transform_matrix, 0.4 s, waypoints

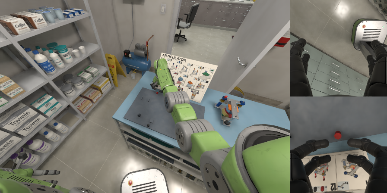R 700 -233 44, 6 -6 -100, 69 72 0, 32, tips 18 -24 131, 18 24 131, -18 24 130, -18 -24 131. L 202 462 86, 0 0 -100, 0 -100 0, 126, tips 18 74 147, 18 -74 147, -18 -74 147, -18 74 147. Base. Head -10 50. Camera 109 -12 699, 63 -11 -77, -17 -98 0
right matrix: -0.721 0.691 0.059 0.700 0.688 0.723 -0.060 -0.233 -0.084 -0.003 -0.996 0.044; gripper: 0.032; thumb: 0.018 -0.024 0.131; index: 0.018 0.024 0.131; middle: -0.018 0.024 0.130; ring: -0.018 -0.024 0.131
left matrix: 1.000 0.000 -0.002 0.202 0.000 -1.000 -0.002 0.462 -0.002 0.002 -1.000 0.086; gripper: 0.126; thumb: 0.018 0.074 0.147; index: 0.018 -0.074 0.147; middle: -0.018 -0.074 0.147; ring: -0.018 0.074 0.147
base: 0.000 0.000 0.000
head: -0.174 0.877

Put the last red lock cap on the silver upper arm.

right matrix: -0.713 0.698 0.065 0.701 0.695 0.716 -0.062 -0.236 -0.090 0.001 -0.996 0.010; thumb: 0.018 -0.025 0.131; index: 0.018 0.023 0.131; middle: -0.018 0.023 0.130
left matrix: 1.000 0.000 -0.003 0.202 0.000 -1.000 -0.001 0.462 -0.003 0.001 -1.000 0.086
